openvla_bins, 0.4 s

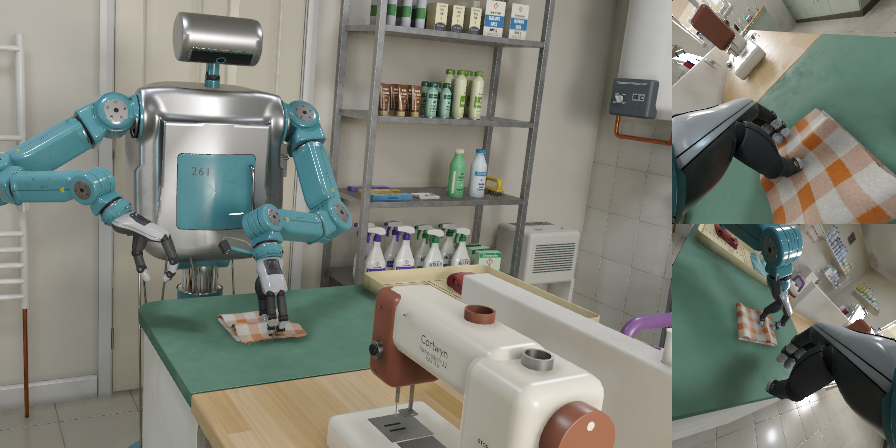R -370 105 1467, 10 98 18, 97 -5 -23, 32, tips 15 23 125, 21 70 125, 4 70 125. L -142 210 1494, -7 97 21, -43 -22 87, 38, tips 15 -20 125, 21 -73 126, 4 -73 126. Base. Camera 1417, 7 -97 -21

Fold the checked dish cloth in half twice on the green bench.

128 128 128 128 128 128 86 128 128 128 128 128 128 128 128 128 128 131 129 128 128 128 102 128 128 128 128 128 128 128 128 128 128 128 128
